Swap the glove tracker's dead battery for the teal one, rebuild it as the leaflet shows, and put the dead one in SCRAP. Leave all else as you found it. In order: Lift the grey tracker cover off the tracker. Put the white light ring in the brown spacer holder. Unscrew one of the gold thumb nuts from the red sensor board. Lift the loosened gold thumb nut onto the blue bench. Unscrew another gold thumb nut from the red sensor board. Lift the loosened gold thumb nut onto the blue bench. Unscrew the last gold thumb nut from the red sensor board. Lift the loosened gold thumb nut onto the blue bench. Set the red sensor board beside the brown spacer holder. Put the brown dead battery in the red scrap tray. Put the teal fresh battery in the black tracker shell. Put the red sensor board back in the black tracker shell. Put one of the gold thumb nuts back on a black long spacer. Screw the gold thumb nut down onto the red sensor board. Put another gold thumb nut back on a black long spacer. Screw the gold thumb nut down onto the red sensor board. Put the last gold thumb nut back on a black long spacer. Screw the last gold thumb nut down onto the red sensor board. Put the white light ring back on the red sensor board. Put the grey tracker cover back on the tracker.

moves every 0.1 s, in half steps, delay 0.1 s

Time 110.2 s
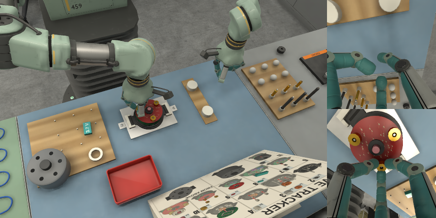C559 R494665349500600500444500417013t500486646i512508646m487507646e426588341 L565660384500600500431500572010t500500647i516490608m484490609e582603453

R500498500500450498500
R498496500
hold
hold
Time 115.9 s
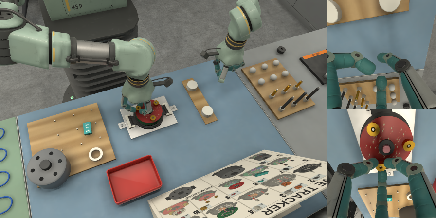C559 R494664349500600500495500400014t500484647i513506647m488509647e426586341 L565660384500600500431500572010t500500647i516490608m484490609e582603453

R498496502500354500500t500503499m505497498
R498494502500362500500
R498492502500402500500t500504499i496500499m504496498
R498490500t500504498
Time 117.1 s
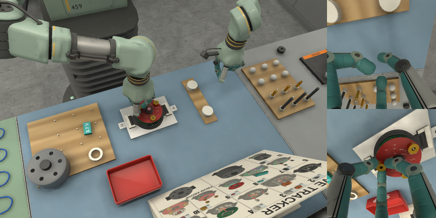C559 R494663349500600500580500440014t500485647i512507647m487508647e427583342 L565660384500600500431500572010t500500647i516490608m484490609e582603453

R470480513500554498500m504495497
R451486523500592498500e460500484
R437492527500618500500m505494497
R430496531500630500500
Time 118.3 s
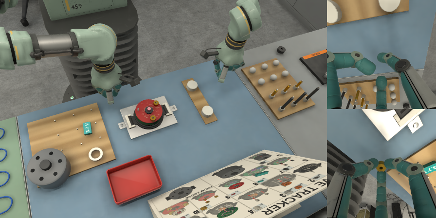C559 R469668360500600500414500448014t500485647i512508646m487508647e406592334 L565660384500600500431500572010t500500647i516490608m484490609e582603453

R496546502500568500500i498498500m507494497
R498530502
R498514502t500506498
R498504502
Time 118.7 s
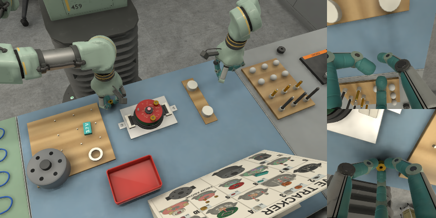C559 R469676360500600500401500485014t500485647i513507647m487508647e407598333 L565660384500600500431500572010t500500647i516490608m484490609e582603453

hold
Ri498499498m506494496
hold
Rt500503497i501501498m503495496
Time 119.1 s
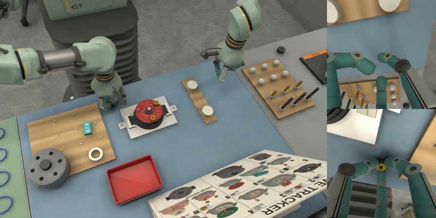C559 R469676360500600500401500485013t500485647i513507647m487508647e407598333 L565660384500600500431500572010t500500647i516490608m484490609e582603453

Rt500498498i505503499m499498497
Rt500497498i506503499m498498497
Rt500497498i505503500
Rt500498499i502501501m498500499
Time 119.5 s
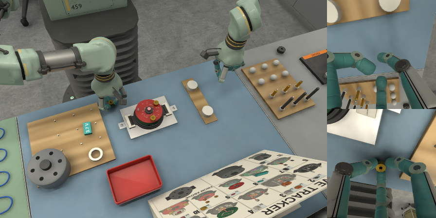C559 R469676360500600500401500485019t500482645i517510645m486507645e407599333 L565660384500600500431500572010t500500647i516490608m484490609e582603453

Rt500498500m498501500
Rt500500501i499499500m500501501
Rt500503500i495497498m505499499
Rt500507498i491495495m509497497
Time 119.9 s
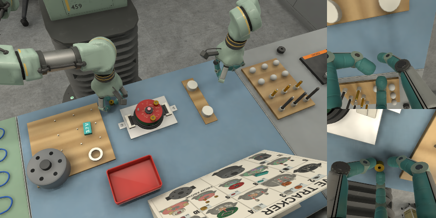C559 R469676360500600500401500484023t500480645i518510646m484507644e407598333 L565660384500600500431500572010t500500647i516490608m484490609e582603453

Rt500498501i501501501m497503502
R498494502500502500500t500496502m494504503
R498478502500512500500t500495502i506504503m492504503
R500458500500528500500i503502501m496502501
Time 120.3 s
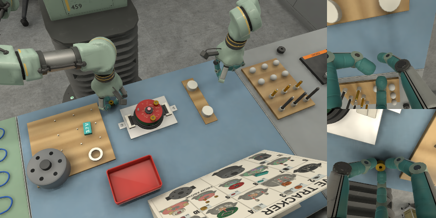C559 R469676360500600500401500485023t500480646i517510646m483510646e407598333 L565660384500600500431500572010t500500647i516490608m484490609e582603453

R504442500498564500500t500499500m499500500
R510436499500600500500
R522440498500624500500t500501500
R537446496500634500500
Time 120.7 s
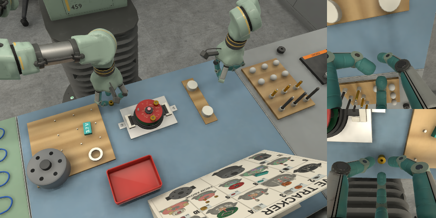C559 R470667360500600500404500527027t500478647i519511646m481511647e407595334 L565660384500600500431500572010t500500647i516490608m484490609e582603453

R551460495500636500500
R559474494500636500500
R563486495500636500500
R565494493498636500500
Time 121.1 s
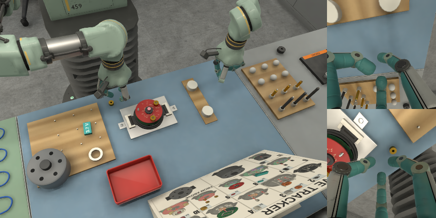C559 R479660359500600500454500589027t500479647i519511646m481511647e415596335 L565660384500600500431500572010t500500647i516490608m484490609e582603453

R567496493498636500500
R567498493498636498500
R565498493500636498500
R565498493500636498500e562536523
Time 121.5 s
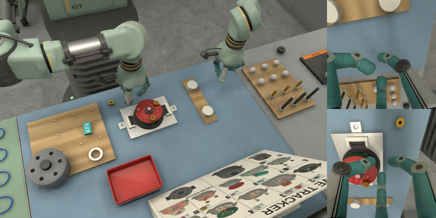C559 R491660358500600500534500594027t500479647i519511646m481511647e425601338 L565660384500600500431500572010t500500647i516490608m484490609e582603453

R565498493500636500500e565536527
R565498495498634500500
R557496494498620500500
R547496495498598498500
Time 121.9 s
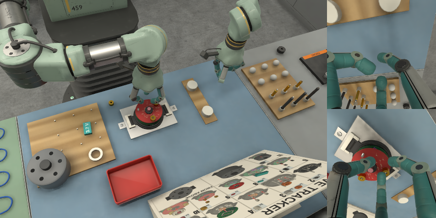C559 R503660356499600500592501540027t500479647i519511646m481511647e436606343 L565660384500600500431500572010t500500647i516490608m484490609e581604453

R526496497500560498500
R510498499500528498500
R500498500
R498498502
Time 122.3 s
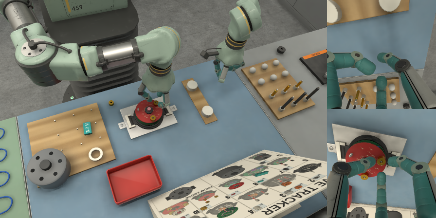C559 R508660355500600500600500506027t500479647i519511646m481511647e439607344 L565660384500600500431500572010t500500647i516490608m484490609e581604453

hold
R498498502500502500500
R498506500500518500500
R496516500500532500500
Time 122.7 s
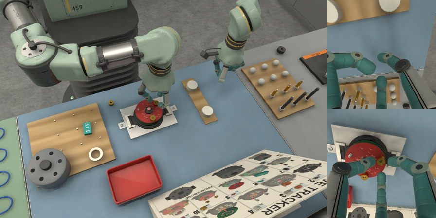C559 R508660355500600500600500505027t500479647i519511646m481511647e439608344 L565660384500600500431500572010t500500647i516490608m484490609e581604453

R496522500500530500500
R496520500
R496516500
R498510502
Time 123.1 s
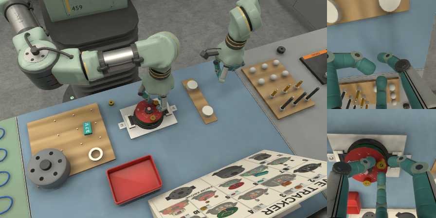C559 R508664355500600500599500490027t500479647i519511646m481511647e439611344 L565660384500600500431500572010t500500647i516490608m484490609e581604453

R498504502
R498500502
Rm501500500
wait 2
R498498502500498500500t500505500i496498500m504498500
R498498502500496500500
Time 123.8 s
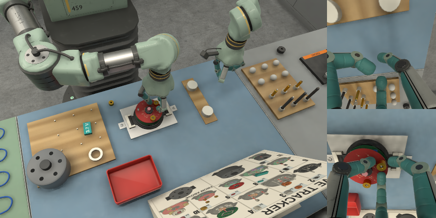C559 R508665355500600500599500490026t500479647i519511646m482511647e439612344 L565660384500600500431500572010t500500647i516490608m484490609e581604453

R498500502500490500500t500505500i496498500m504497500
R498500500500484498500t500501500i499499500m501499500
R498500500500470498500t500504498i496497498m505497498
R496500500500452500500t500507497i492495496m508495496
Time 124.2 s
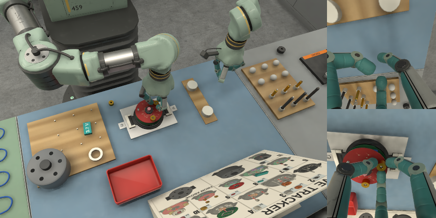C559 R508665355500600500600500496018t500484647i515509646m485508647e439612344 L565660384500600500431500572010t500500647i516490608m484490609e581604453

R496498500498422500500t500509496i490494495m510494495
R498498500498396500500m509495495
R498498502500378500500
R498496502500372500500m510497495
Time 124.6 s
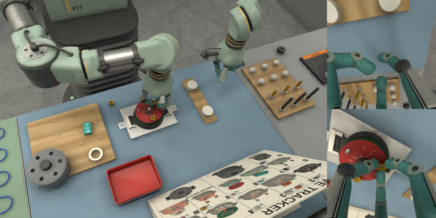C559 R508665355500600500590500544013t500486646i512508645m487506646e439609344 L565660384500600500431500572010t500500647i516490608m484490609e581604453

R498498502500370500500i493494496
R498498502500370500500
R496498502500370500500
R496496502500370500500
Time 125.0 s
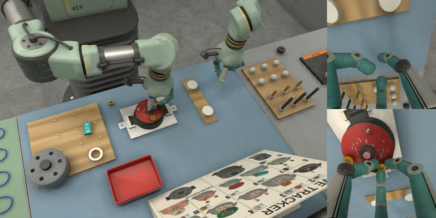C559 R508665355500600500533501594013t500486646i512508645m487506646e439604344 L565660384500600500431500572010t500500647i516490608m484490609e581604452

R496498502500370500500
R496498502500370500500
R496498502500370500500e506488505
R496498502500378500500t500506497m510498495
